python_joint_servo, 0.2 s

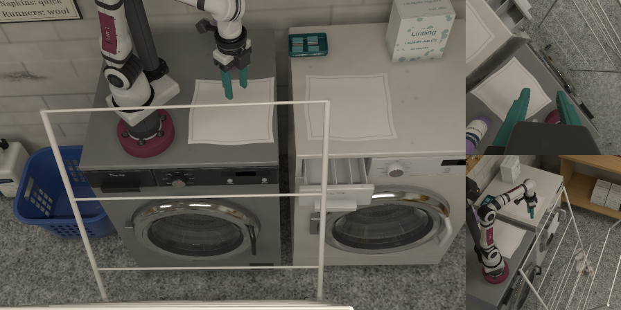R joints -23 3 95 -31 99 -8, 301 128 1187, 0 -1 -100, 2 -100 1, 37. Camera 947 -393 2106, -46 34 -82, 69 72 -8
arm.servo_j([-0.406, 0.055, 1.651, -0.538, 1.732, -0.144])
arm.gripper.move(0.037)

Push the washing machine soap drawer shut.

arm.servo_j([-0.451, 0.145, 1.685, -0.448, 1.519, -0.054])
arm.gripper.move(0.030)
